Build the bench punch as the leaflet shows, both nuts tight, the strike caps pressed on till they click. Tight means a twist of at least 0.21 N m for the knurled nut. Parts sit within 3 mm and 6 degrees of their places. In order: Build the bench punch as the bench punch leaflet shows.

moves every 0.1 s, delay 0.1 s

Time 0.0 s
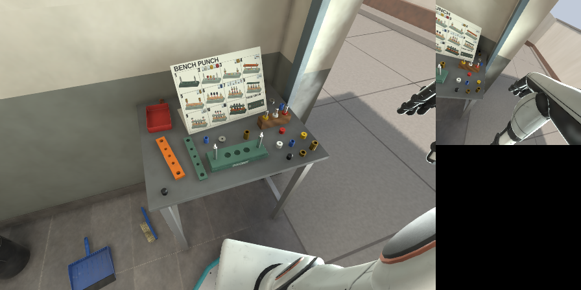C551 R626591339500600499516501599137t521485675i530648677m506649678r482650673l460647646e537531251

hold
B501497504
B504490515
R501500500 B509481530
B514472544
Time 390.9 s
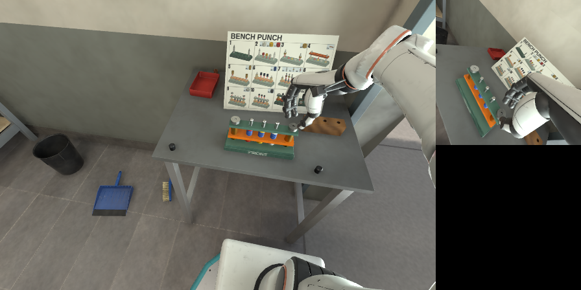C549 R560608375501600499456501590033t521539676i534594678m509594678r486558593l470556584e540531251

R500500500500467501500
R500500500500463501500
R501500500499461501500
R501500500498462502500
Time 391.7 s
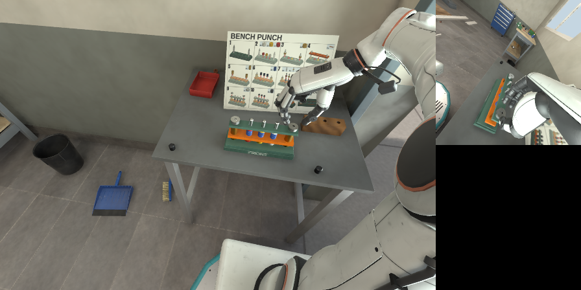C550 R559609375501600501402501520033t521539676i534594678m509594678r486558593l470556584e551532277

R500510499498496501500
R500506499
hold
hold
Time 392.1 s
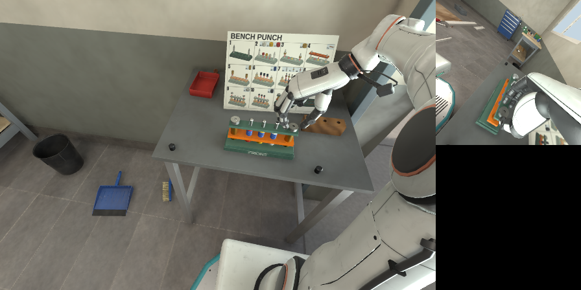C550 R559612375500600499401501515033t521539676i534594678m509594678r486558593l470556584e552533281

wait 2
R501503499
R501506499
R500506500
R500504500
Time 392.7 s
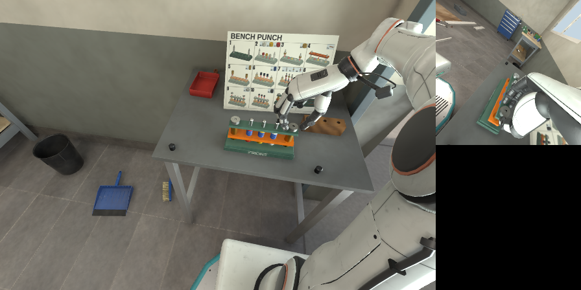C549 R560614375500600499401500515033t521539676i534594678m509594678r486558593l470556584e553533281

hold
hold
R500500499
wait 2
Rt500502500i500497500m501497499
Rt500504500i500495500m500495500
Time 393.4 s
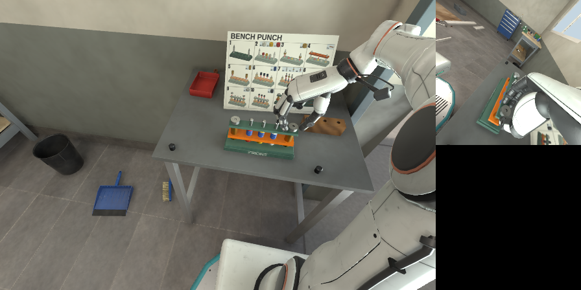C549 R560615375500600499401500515033t521539676i534593678m509593678r486558593l470556584e553533281

Ri500495500m500495500
Rt500504500i500495500m500496500
Rt500499500i500495500m500495500
Rt500501500i499499500m500499500
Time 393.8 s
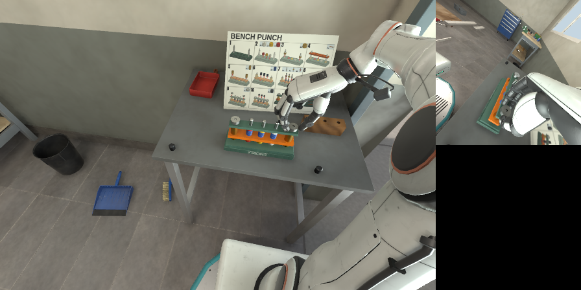C549 R560615375500600499401500515025t521542677i534588678m509588678r486558593l470556584e553533281

Rt501506499i499498499m500498499r500500499l500500499
Rt501512497i499496498m500497498r500500496l500500496
Rt502513497i499494498m500495498l501500496
Rt501512497m500495498r500500496l501501496
Rt501512497i499493498m500493497r500500496l501501497
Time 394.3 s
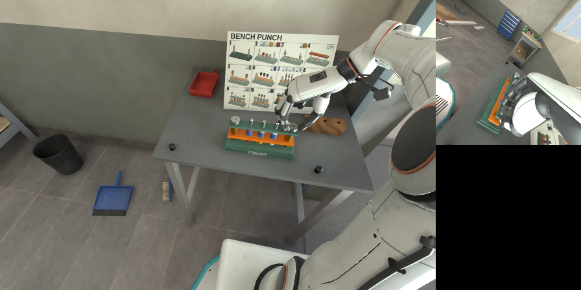C549 R560615375500600499401501515023t521543676i534588678m509587678r486557590l470556581e553533281

Rr500500496l501501497
Rm499494498r500501496l500501497
Rr500501496l500501497
R500499499501501500500
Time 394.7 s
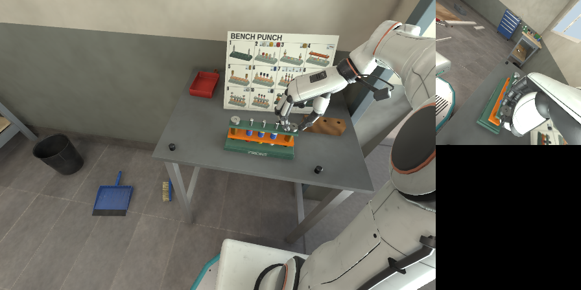C550 R560615375500600499401500515023t521543676i534587678m509587678r486558586l470557577e553533281

R500499499501508500500t502512497r500501496l500501497
R500499499500516500500
R500499499500522500500
R500499499501526500500r499502498l500501499
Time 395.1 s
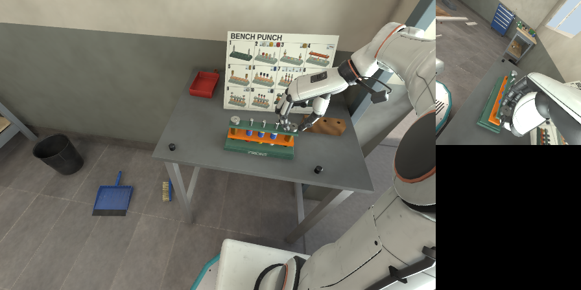C550 R560615375500600499404501527023t521543676i534587678m508587678r486559581l469559573e551532278

R499499498501528500500
R499499498501528500500
R499499499501528499500
R499499499501529499500
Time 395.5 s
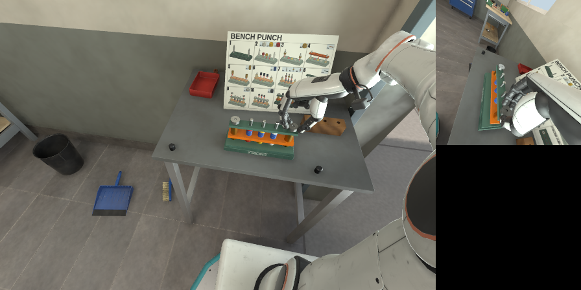C549 R560615375499600498422501563023t520543676i534587678m508587678r486560580l469560573e546531266

R499499499501529499500
R499499499501528499500
R499499499502528499500
R499499499502527499500
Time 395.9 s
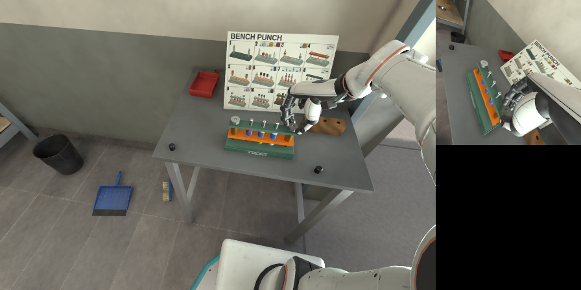C549 R560615375499600498456501590023t521543676i534587678m508587678r486560580l469560572e541531254

R498499499501525500500
R498499499500524500500
R499499499500523499500
R499499500500522499500
